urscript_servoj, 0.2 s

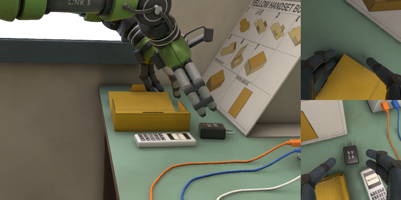R joints -24 -4 92 17 -46 106, 533 -54 67, 51 -21 -83, -22 -97 11, 58, tips 0 -38 145, 12 37 146, -12 37 146. L joints 7 -10 91 47 -51 82, 511 215 27, 42 9 -91, 46 -88 12, 60, tips 0 39 146, 12 -38 147, -12 -38 146. Torso joints 743. Base. Camera 281 -893 293, 16 95 -25, 99 -16 4
servoj([-0.4218, -0.0685, 1.6123, 0.2913, -0.8030, 1.8486]) # right
rq_move(137) # right
set_thumb([0.000, -0.038, 0.145]) # right
set_index([0.012, 0.037, 0.146]) # right
set_middle([-0.012, 0.037, 0.146]) # right
servoj([0.1200, -0.1678, 1.5902, 0.8236, -0.8857, 1.4332]) # left
rq_move(134) # left
set_thumb([0.000, 0.039, 0.146]) # left
set_index([0.012, -0.038, 0.147]) # left
set_middle([-0.012, -0.038, 0.146]) # left
set_torso([0.743])
set_base([0.000, 0.000, 0.0000])

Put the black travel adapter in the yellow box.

servoj([-0.3989, -0.0299, 1.4631, 0.3510, -0.7024, 1.7643]) # right
rq_move(136) # right
set_index([0.012, 0.038, 0.146]) # right
set_middle([-0.012, 0.038, 0.146]) # right
set_middle([-0.012, -0.038, 0.147]) # left
